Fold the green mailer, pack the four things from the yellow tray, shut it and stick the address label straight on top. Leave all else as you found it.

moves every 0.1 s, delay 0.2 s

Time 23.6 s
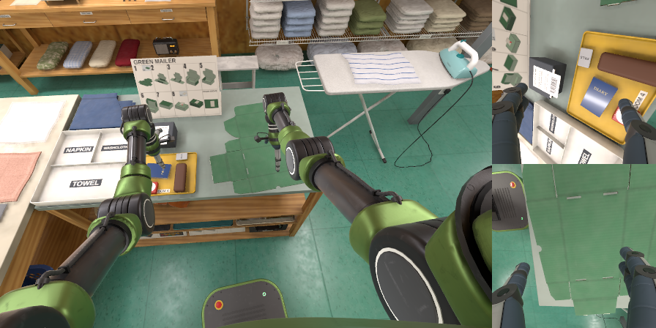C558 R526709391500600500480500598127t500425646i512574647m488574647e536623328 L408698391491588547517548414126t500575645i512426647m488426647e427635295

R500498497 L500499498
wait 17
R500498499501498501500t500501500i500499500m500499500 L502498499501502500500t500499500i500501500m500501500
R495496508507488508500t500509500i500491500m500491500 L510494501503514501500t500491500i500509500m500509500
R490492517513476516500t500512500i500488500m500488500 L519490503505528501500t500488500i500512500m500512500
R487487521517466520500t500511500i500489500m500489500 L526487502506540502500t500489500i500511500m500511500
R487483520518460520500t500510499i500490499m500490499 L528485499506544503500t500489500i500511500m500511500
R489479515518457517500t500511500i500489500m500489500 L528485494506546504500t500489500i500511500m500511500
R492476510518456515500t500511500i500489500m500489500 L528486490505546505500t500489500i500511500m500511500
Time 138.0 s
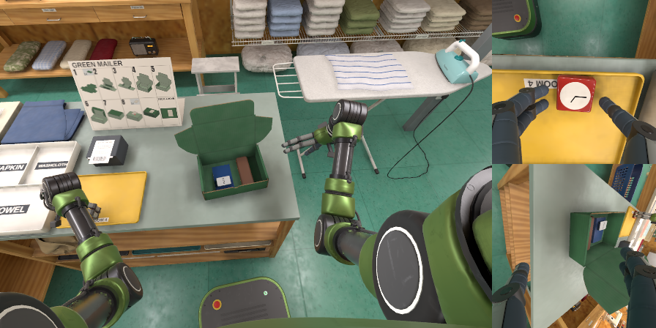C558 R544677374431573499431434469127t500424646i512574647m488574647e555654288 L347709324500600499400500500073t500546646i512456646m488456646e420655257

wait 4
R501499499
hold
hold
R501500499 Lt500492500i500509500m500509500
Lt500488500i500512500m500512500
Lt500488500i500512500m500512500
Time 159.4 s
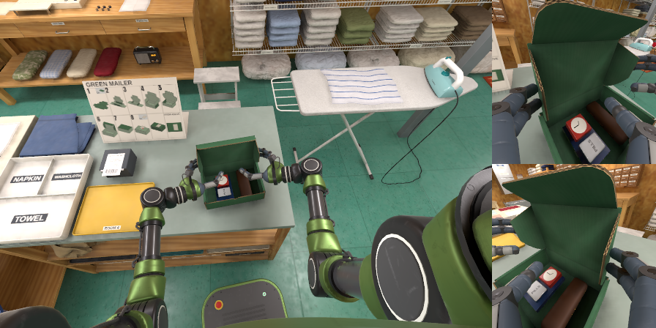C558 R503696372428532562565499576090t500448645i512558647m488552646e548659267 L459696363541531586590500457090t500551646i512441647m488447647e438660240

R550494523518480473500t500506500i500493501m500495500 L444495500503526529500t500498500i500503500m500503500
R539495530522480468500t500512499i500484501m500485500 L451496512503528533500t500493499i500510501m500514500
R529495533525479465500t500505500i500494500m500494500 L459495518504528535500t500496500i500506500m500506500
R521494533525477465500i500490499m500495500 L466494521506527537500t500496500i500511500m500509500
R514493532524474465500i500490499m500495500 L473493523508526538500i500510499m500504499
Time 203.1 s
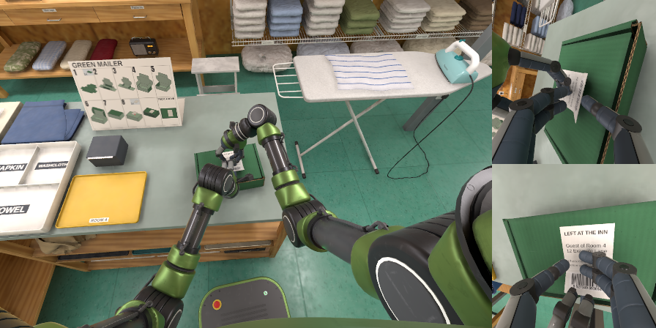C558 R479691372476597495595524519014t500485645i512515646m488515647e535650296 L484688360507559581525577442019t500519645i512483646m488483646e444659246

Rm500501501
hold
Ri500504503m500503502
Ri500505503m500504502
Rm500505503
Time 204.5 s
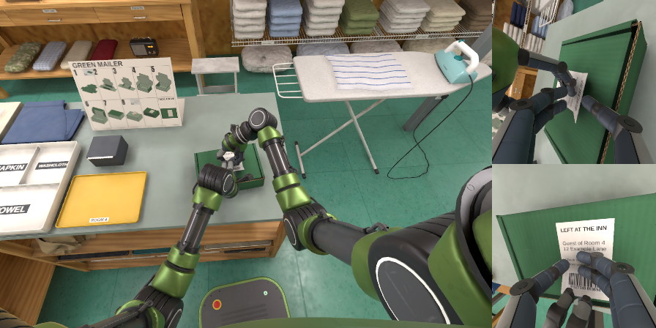C558 R480692372476597496595524519011t500485645i512512646m488513646e535651295 L484689360507559581525577442019t500519645i512483646m488483646e444659247

R499509498m500510503
Ri500511504 L500499500499500500500
Ri500512504 L500499499496500499500
Rm500510503 L501499498492500498500
Ri500512504m500510503 L501499496489500498500
Rm500510503 L501499495488500498500
Ri500512504 L501499495490500498500
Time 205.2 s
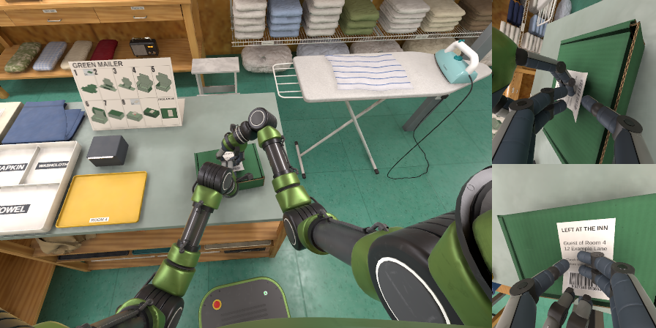C558 R480692372476597496595524519012t500485645i512513646m488514646e535651296 L484689360507561579526575439019t500519645i512483646m488483646e444659248

Rm500511503 L501499495492500498500
Ri500513504
hold
hold
hold
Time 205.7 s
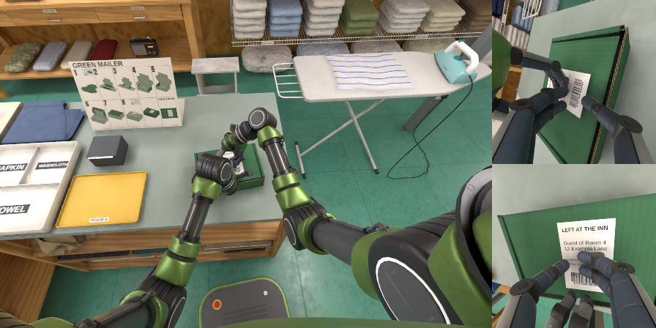C558 R479692372476597496595524519013t500485645i512514646m488514646e535650295 L484689358509571570528565430019t500519645i512483646m488483646e446658253

Ri500513504
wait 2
Ri500514505 L501500500
hold
Rm500511504
hold
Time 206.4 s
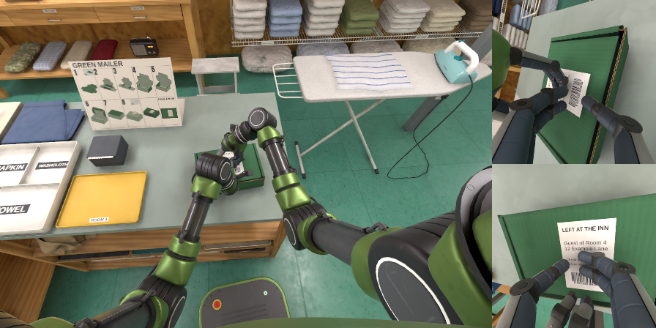C558 R479692372476597496595524519013t500485645i512514646m488514646e535650295 L484689358509571570528565429019t500519645i512483646m488483646e446658253

hold
R501502499 L501494496
R500496500 L500487490
R500495504 L493478483504502501500
R499498509 L482471478509505501500
R500506509i500509502m500504501 L470472478512506502500
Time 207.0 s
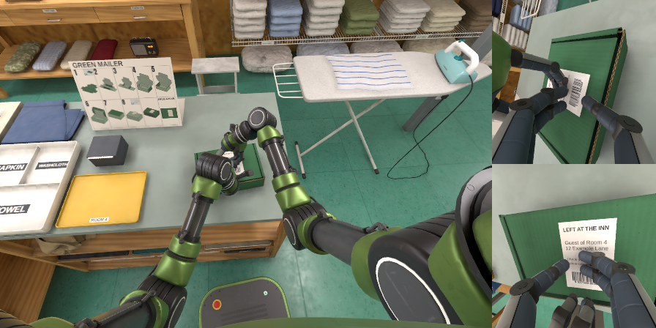C558 R479691371476597496595524519015t500485645i512516648m488517648e535650295 L485687357509571570528565429019t500519645i512483646m488483646e446658252

R500512506i500506501m500501500 L460477481513506502500
R500514502i500505501m500499499 L454484486512505502500
Ri500504501m500499499 L450490490511505501500
R499505499i500505501m500499499 L448494494510505501500
R498498496i500505502m500499500 L448497495509504501500
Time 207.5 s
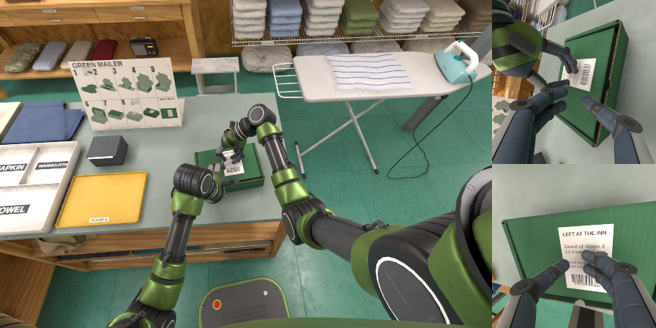C558 R479691375476597496595524519018t500485645i512519648m488520648e534649299 L473677350513561578522575438019t500519645i512483646m488483646e440660239

R500493486i500505502m500498500 L447498495509504501500
R503492476i500503502m500497500 L450497494509503501500
R506495469i500501500m500497499 L464497494507502501500
R507501469i500495498m500497499
R506510477i500494498
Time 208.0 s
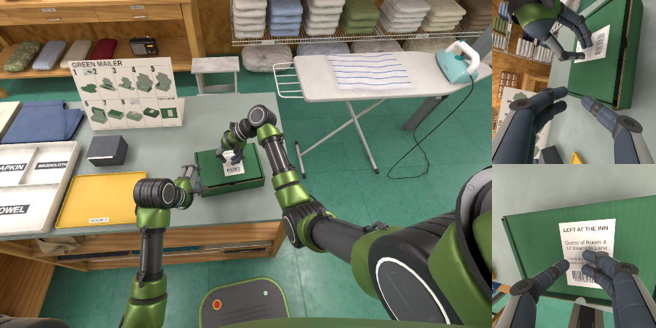C558 R480690370477597495595524519018t500485645i512521649m488517647e535650294 L452675347519551584517583447019t500519645i512483646m488483646e440660227

R504516488i500495498m500499500
R501514496i500497499
R500508499
R499499499
R498489500i500503502
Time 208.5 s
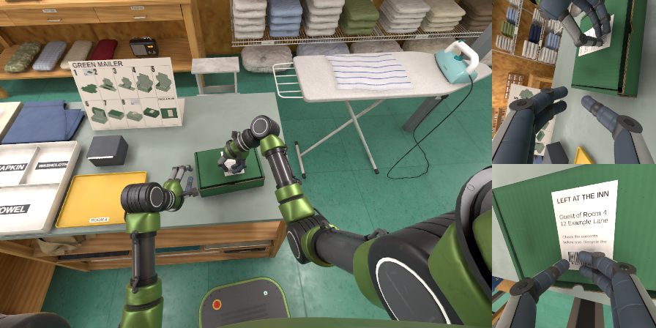C558 R481692364476597495595524519012t500485645i512513645m488513646e537654288 L447675347519548586516585450019t500519645i512483646m488483646e440660226

R497477506m500503502
R497467511
R498472510m500501500
Ri500499500m500500499
R500493502
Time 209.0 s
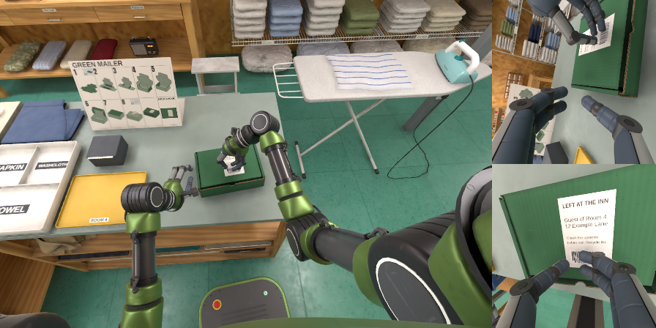C558 R481687365476597495595524519014t500485645i512515647m488515647e537653290 L447675347519548586516585449019t500519645i512483646m488483646e440660225

hold
hold
hold
hold
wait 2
L500499498
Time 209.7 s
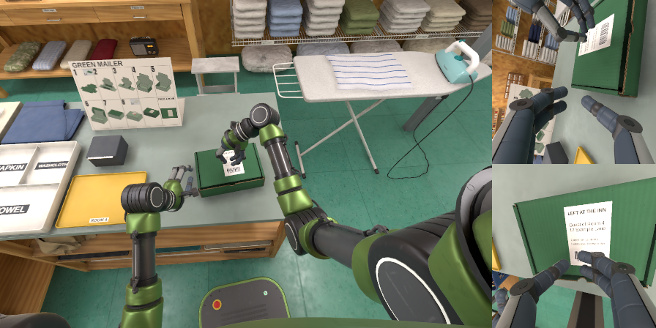C558 R481683366476597495595524519013t500485645i512514647m488515646e536652292 L447675346519548586516585449019t500519645i512483646m488483646e440660225

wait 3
R512486499t500495500i500505500m500504500 L492494493t500504500i500495500m500495500
R525472500t500487500i500513500m500512500 L484488487t500513500i500487500m500487500
R539465502t500479500i500521500m500520500 L477483482t500520500i500479500m500479500
R547467503t500475500i500525500m500525500 L474481480t500525500i500474500m500474500
R552472505t500478500i500523500m500523500 L473481480
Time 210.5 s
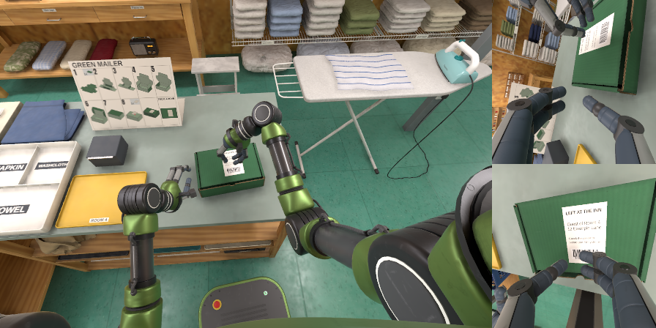C558 R484680366476597495595524519022t500480645i512518647m488519646e537652292 L445673345519548586516585449028t500524645i512478647m488478647e440660224

R555476506 L475483481
R555479507 L482488487
R553482507
R538487505 L497497497
hold
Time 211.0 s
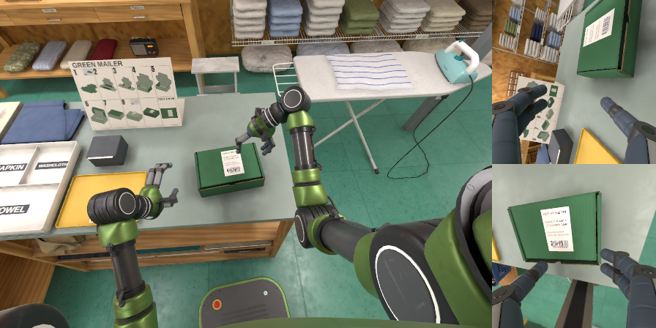C558 R504668369476597495595525519078t500452646i512547647m488547646e543651295 L435666338519548586516585449078t500548645i512453647m488453647e442659222

hold
R501498499
hold
hold
hold
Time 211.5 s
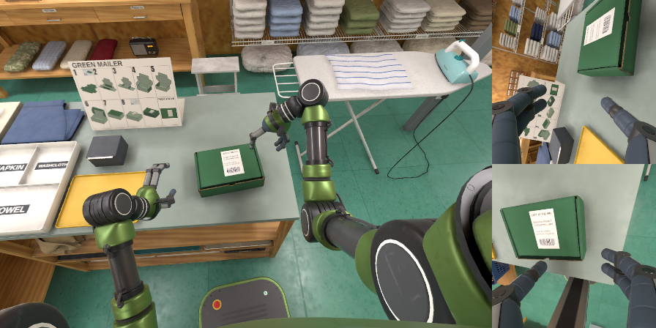C558 R513665370476597495595524519079t500452646i512547647m488547646e546650297 L434666337519548586516585449078t500548645i512453647m488453647e442659222

hold
hold
hold
hold
hold
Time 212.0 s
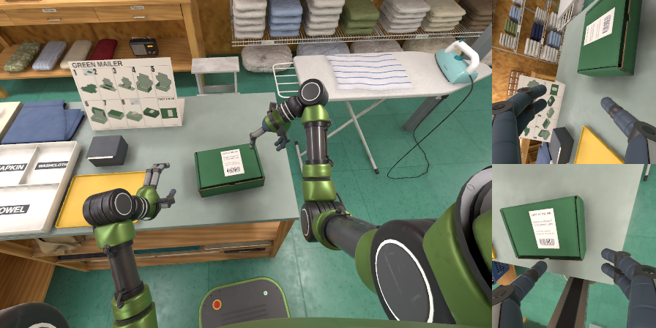C558 R513665370476597495595524519079t500452646i512547647m488547646e546650297 L434666337519548586516585449078t500548645i512453647m488453647e442659222

hold
hold
hold
hold
hold
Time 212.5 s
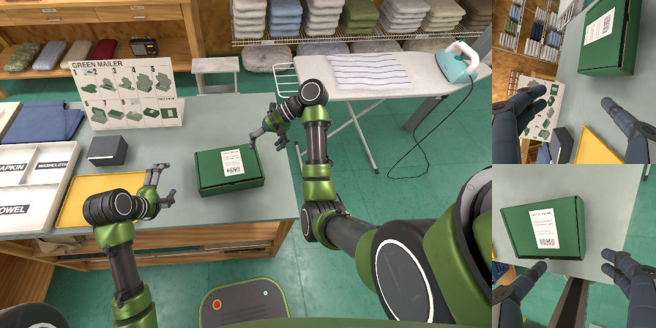C558 R513665370476597495595524519079t500452646i512547647m488547646e546650297 L434666337519548586516585449078t500548645i512453647m488453647e443659222

done
